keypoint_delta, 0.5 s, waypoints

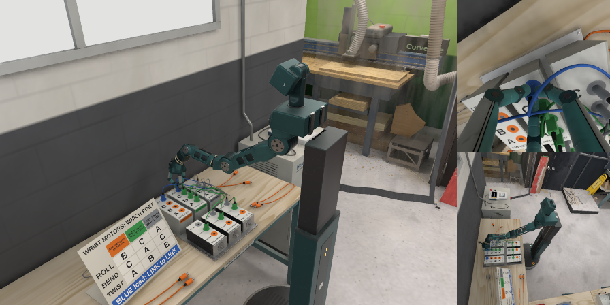R -311 1112 1649, -4 100 -5, 99 3 -11, 10, tips 0 -15 152, 9 5 152, -12 7 152. Base. Camera 1252, -1 48 88, 100 2 0

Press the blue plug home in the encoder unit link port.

R502498500503500498494500499t500519489i477487483m525487483 B500500500
